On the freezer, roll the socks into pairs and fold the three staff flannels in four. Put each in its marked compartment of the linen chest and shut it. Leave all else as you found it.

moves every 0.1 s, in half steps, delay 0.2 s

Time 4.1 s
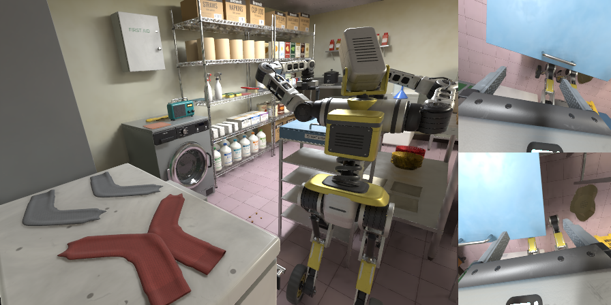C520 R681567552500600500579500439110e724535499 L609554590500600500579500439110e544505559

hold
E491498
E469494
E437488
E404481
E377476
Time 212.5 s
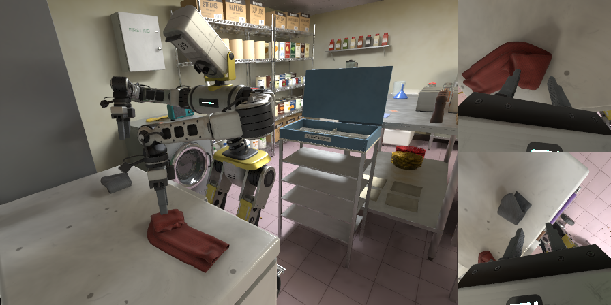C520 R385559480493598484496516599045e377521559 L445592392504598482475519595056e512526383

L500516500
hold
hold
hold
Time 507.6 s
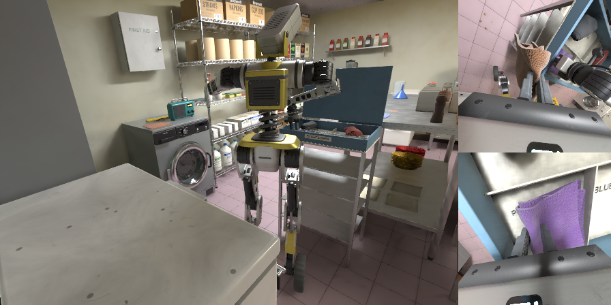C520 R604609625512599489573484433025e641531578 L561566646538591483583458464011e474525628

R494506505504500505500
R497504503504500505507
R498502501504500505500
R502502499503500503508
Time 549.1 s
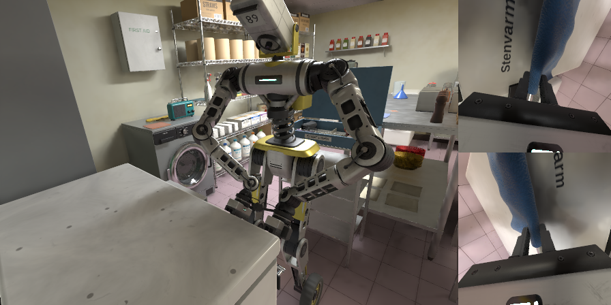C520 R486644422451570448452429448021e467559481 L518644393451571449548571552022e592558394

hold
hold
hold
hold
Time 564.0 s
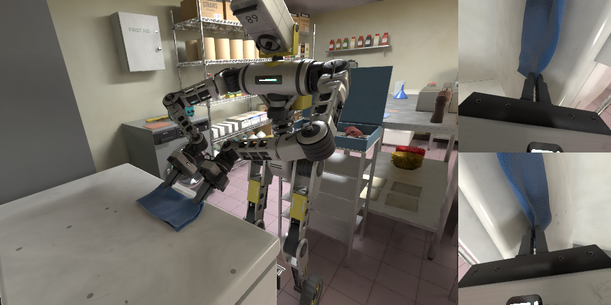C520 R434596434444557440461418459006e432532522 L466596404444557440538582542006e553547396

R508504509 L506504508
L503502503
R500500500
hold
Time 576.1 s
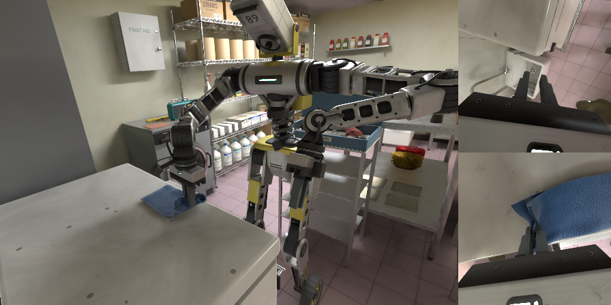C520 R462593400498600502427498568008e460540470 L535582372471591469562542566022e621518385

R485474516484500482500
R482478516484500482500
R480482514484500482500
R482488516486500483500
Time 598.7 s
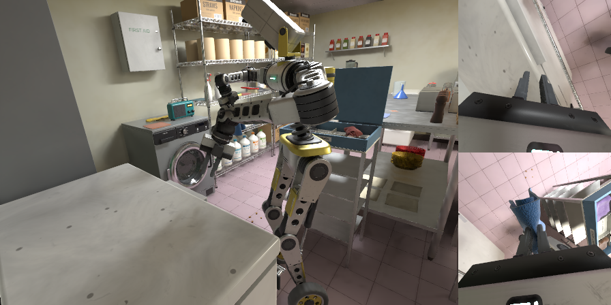C520 R506563585527595517581468549011e530509631 L472582432458591499591542502022e545519379

B483501417
B483501418
B483501421
R500500500500500500504 B484501424
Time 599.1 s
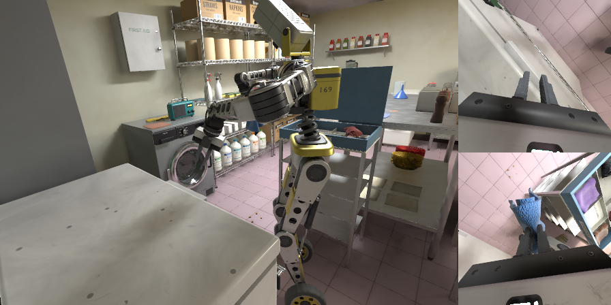C520 R535563599531595510591468527011e571509637 L464582460459591509588542479022e521519389

B485501427
B486501430
B487501434
L501500498 B487501439
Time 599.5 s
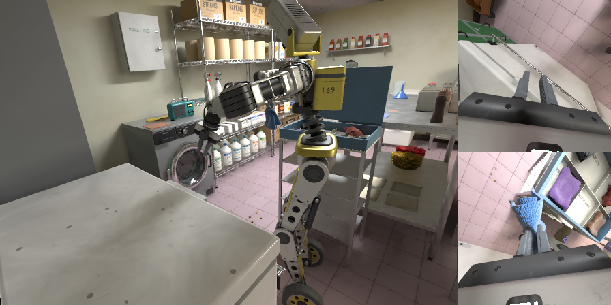C520 R564563605532595502595468506011e608509634 L463582485462591518581542460022e502519404

R498498499 B488501444
B490500449
B491500455
L498500500 B492500461
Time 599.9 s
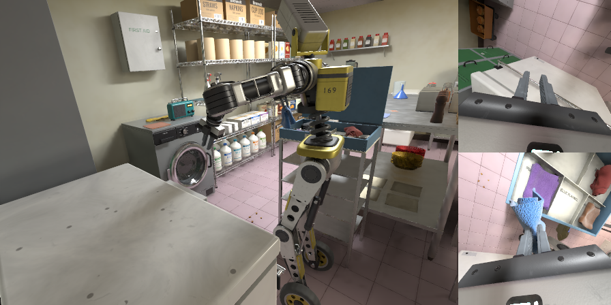C520 R587563605532595497594468489011e637509625 L466582505466591525573542446022e490518419

B493500467
B495500474
L500500500500498500500 B496500480
R498500500 B497500487
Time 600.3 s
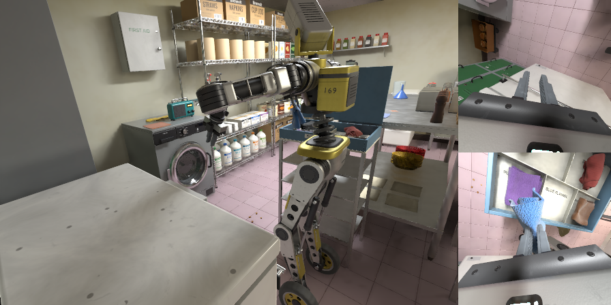C520 R602563603531595493592468479011e654509617 L470582517469591529566542438022e484518430

R498500500 L500500498 B498500494
B498500494
B496500483
B493501468
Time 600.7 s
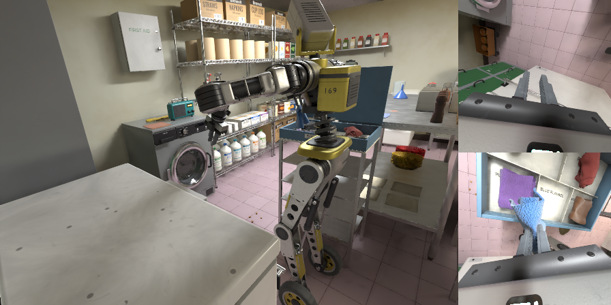C520 R606563602531595492591468476011e660509613 L472582520470591529565542436022e482518434

L502498502 B489501454
B486501442
R502500500 B484501434
L502500502 B483501429
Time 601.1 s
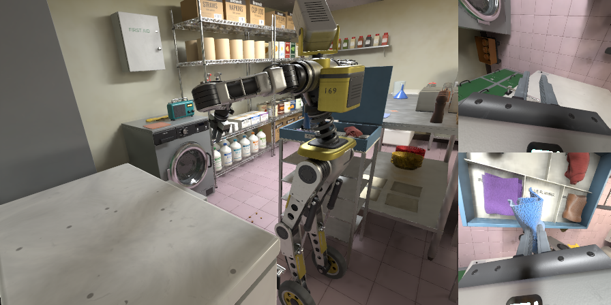C520 R619563597530595489588468466011e672509605 L477582531473591532557542430022e479518441

R502500498 B482501428
B483501430
B484501436
B487501445
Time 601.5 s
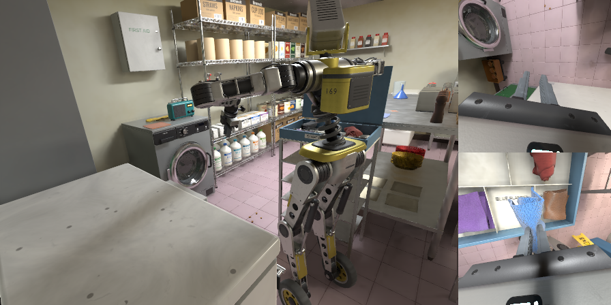C520 R645563584527595483579468448011e697509581 L492582550481591537541542419022e474519462

L498500499 B490500457
B493500471
R499500503 B496500485
R497500503 L497500499
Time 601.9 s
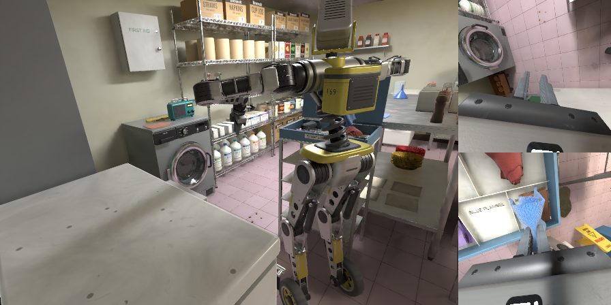C520 R661563572524595479570468436011e714509558 L504582561486591540528542414022e474519478

hold
R498500501
R500500500500500500500 L502500499
hold
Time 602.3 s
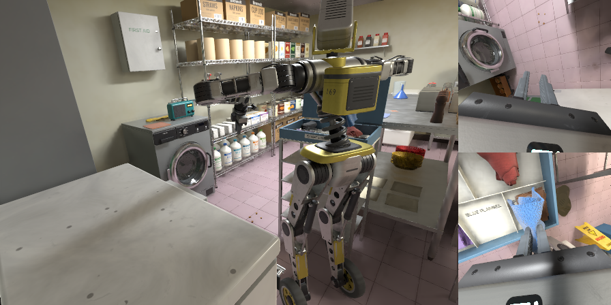C520 R662563571524595478569468435011e715509555 L505582562487591540527542413022e474518480

hold
hold
hold
hold
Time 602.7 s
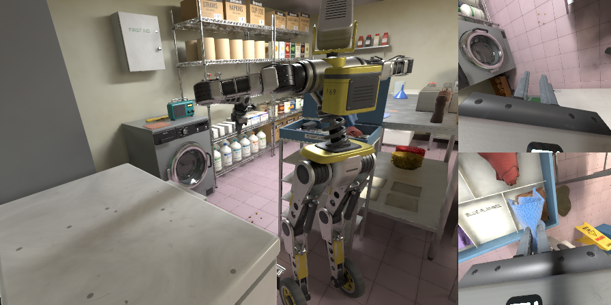C520 R662563571524595478569468436011e715509555 L505582562487591540527542413022e474518480

hold
hold
hold
hold
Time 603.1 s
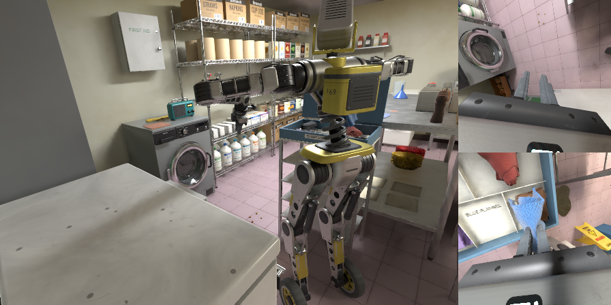C520 R662563571524595478569468436011e716509555 L505582562487591540527542413022e474518480

hold
R497506503
R496512506
R494520511499500498500
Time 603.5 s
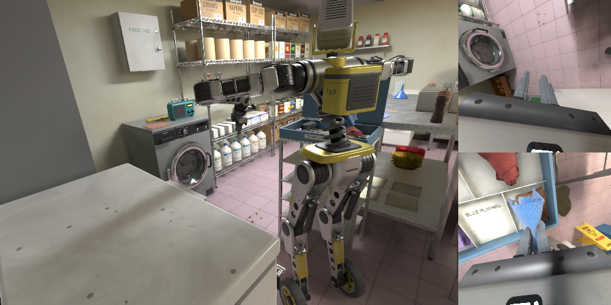C520 R662563571524595478569468436011e716509555 L505582562487591540527542413022e474518480

R489526515
R487528516499502498500
R488530513
R487532512497500499500
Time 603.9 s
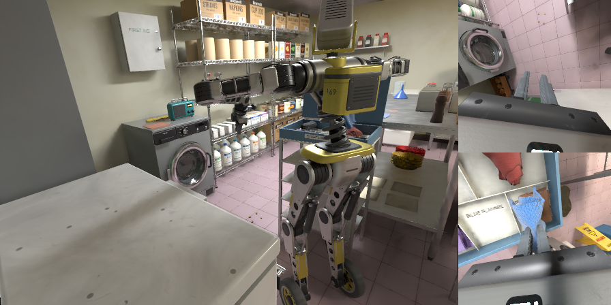C520 R660568573525594478569467436011e713510558 L505582562487591540527542413022e474518480

R489532511497500497500
R489532511
R489530509498500496500
R486528512496500495500
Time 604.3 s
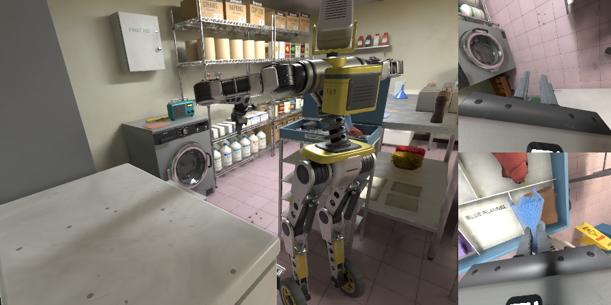C520 R657575576526593476568464436011e710511563 L505582562487591540527542413022e474518480

R483524516496500495500
R479518517496500495500
R478516520496500495500
R478516520496502495500
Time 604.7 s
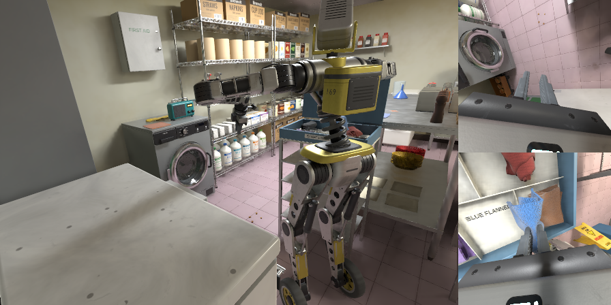C520 R654580579529592473567460437011e705513568 L505582562487591540527542413022e474518480

R480518519
R480518519497500499500
R480520519
R480522519498500496500e468502522
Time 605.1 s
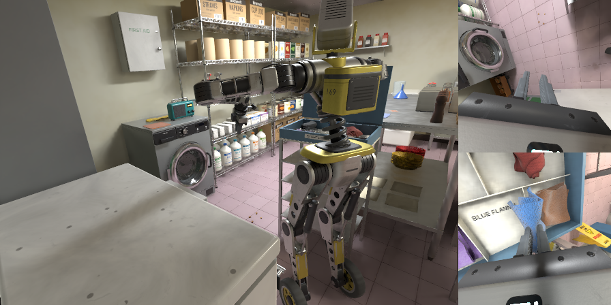C520 R649584583531590471566457438011e698515574 L505582562487591540527542413022e474518480

R482522518498500496500e469506519
R484516513e476504514
R490512508e484504509
Re494506502
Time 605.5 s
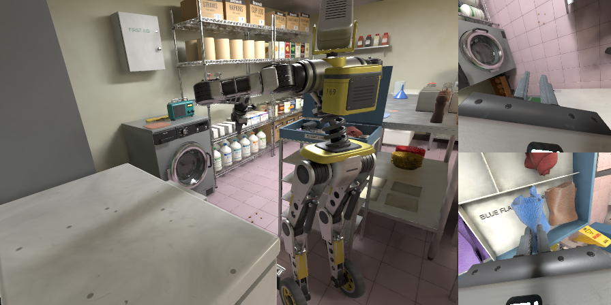C520 R645589587533589469565455439011e691517578 L505582562487591540527542414022e474518480

hold
hold
R500500500499500498500
hold
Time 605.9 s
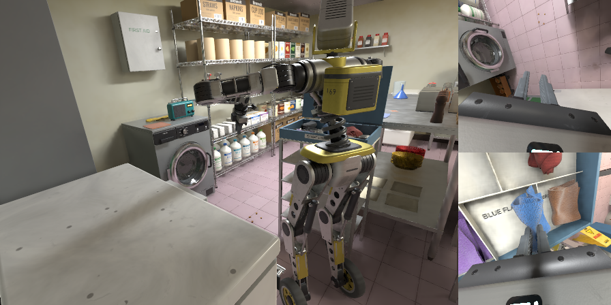C520 R644590588533589470565455439011e690518579 L505582562487591540527542414022e474518480

hold
R496504502
R493510505
R489516509501500502500
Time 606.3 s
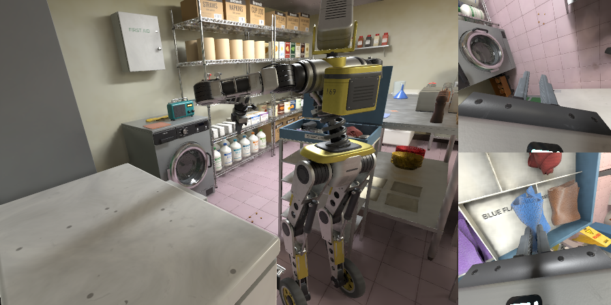C520 R644590588534589469565455439011e690518579 L505582562487591540527542413022e474518480

R486520512
R484522513501500502500
R482524514501500502500
R484524513501500502500
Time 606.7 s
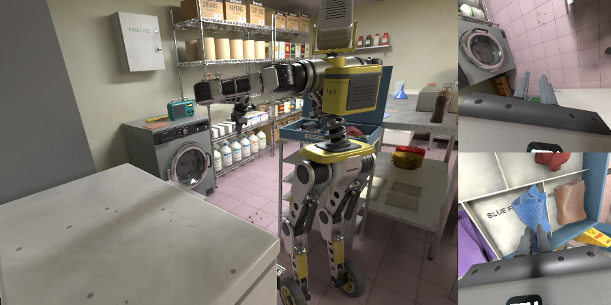C520 R642594590533590470565455439011e687520580 L506582562487591540527542413022e474518480

R484524513503500503500
R482522514504500505500
R482522514504500505500
R483524516504500505500
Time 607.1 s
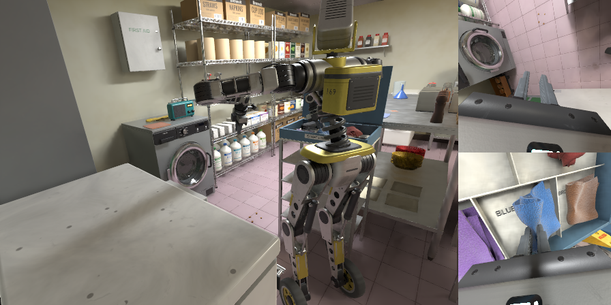C520 R638599593531591471566458438011e683522582 L505582562487591540527542413022e474518480

R484524515507500506500
R487520512
R493514509503500503500
R496506506
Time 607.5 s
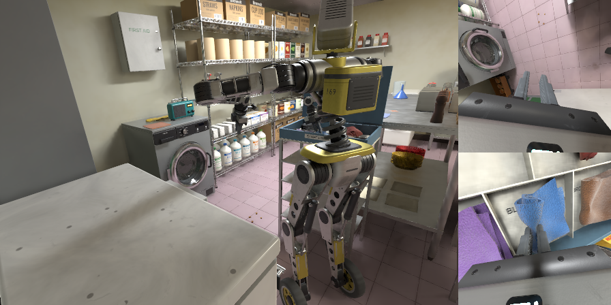C520 R635604596528593474568462437011e680525583 L505582562487591540527542413022e474518480

hold
R498500501501500502500
hold
hold
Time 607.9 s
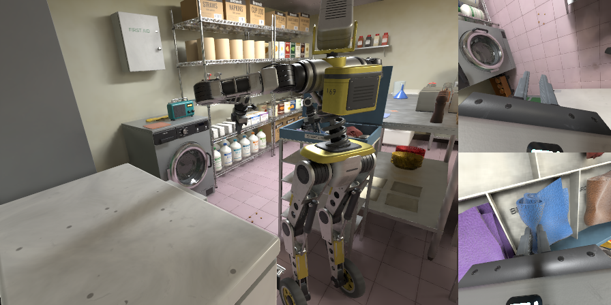C520 R634605597527593475568463437011e679526583 L505582562487591540527542413022e474518480

R502502499503500503500
R501504497507502506500
R502508499508502510500
R502510499512500513500e526496489
